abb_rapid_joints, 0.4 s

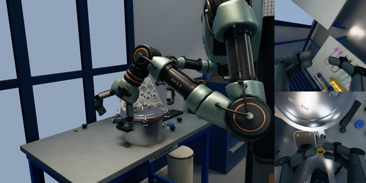R joints -23 40 132 37 -101 118, 293 -320 205, 0 0 -100, -4 -100 0, 13, tips 0 -16 129, 12 13 130, -12 15 131. L joints -13 29 141 19 -90 22, 434 285 316, 58 0 -81, -81 0 -58, 34, tips 0 26 129, 12 -25 130, -12 -25 131. Torso joints 943. Base. Camera 162 990 556, 23 -95 -20, -97 -23 -4
T_ROB_R: MoveAbsJ [-23.0,40.0,132.4,37.0,-100.9,118.2], vmax, fine, tool0;
T_ROB_R: g_MoveTo 12.9;
T_ROB_R: Set_thumb [0.0,-16.3,129.0];
T_ROB_R: Set_index [11.5,12.9,130.4];
T_ROB_R: Set_middle [-11.5,14.7,131.0];
T_ROB_L: MoveAbsJ [-12.6,29.0,141.4,18.8,-89.5,22.3], vmax, fine, tool0;
T_ROB_L: g_MoveTo 34.3;
T_ROB_L: Set_thumb [0.0,26.3,129.2];
T_ROB_L: Set_index [11.5,-25.2,130.4];
T_ROB_L: Set_middle [-11.5,-25.1,130.8];
Set_torso [942.7];
Set_base [0.0,0.0,0.0];

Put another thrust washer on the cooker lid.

T_ROB_R: MoveAbsJ [-23.5,38.6,132.0,35.5,-100.7,117.2], vmax, fine, tool0;
T_ROB_R: g_MoveTo 0.0;
T_ROB_R: Set_thumb [0.0,-12.3,127.2];
T_ROB_R: Set_index [11.5,10.1,129.1];
T_ROB_R: Set_middle [-11.5,7.7,127.0];
T_ROB_L: MoveAbsJ [-12.7,29.3,141.4,19.0,-89.3,22.5], vmax, fine, tool0;
T_ROB_L: Set_thumb [0.0,26.2,129.2];
T_ROB_L: Set_index [11.5,-25.1,130.5];
T_ROB_L: Set_middle [-11.5,-25.9,130.7];
Set_base [0.0,0.1,0.0];
